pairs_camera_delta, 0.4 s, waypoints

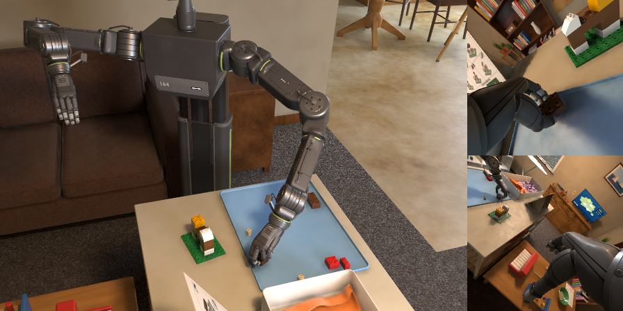R -481 -129 1402, -1 82 57, 38 53 -76, 81, tips 13 -10 103, 18 89 104, 3 90 105, -11 90 102, -24 88 86. L 81 299 1377, -1 82 57, 73 -38 57, 26, tips 13 -21 104, 20 -59 105, 4 -59 105, -8 -33 52, -17 -32 46. Base. Camera 1054, 1 -82 -57

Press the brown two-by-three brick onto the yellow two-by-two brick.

R: position x=+0 y=+0 z=+0 thumb thumb_x=+0 thumb_y=+0 thumb_z=+0 index index_x=+0 index_y=+0 index_z=+0 middle middle_x=+0 middle_y=+0 middle_z=+0 ring ring_x=+0 ring_y=+0 ring_z=+0 | L: position x=-53 y=-63 z=-11 rotation rx=-0.5 ry=+3.9 rz=+2.9 grip=-15 thumb thumb_x=+3 thumb_y=-28 thumb_z=-12 index index_x=-1 index_y=+15 index_z=-4 middle middle_x=+1 middle_y=+13 middle_z=-5 ring ring_x=+0 ring_y=+0 ring_z=+0 little little_x=+0 little_y=+0 little_z=+0 | base forward=+0 left=+0 turn_left=+0.0
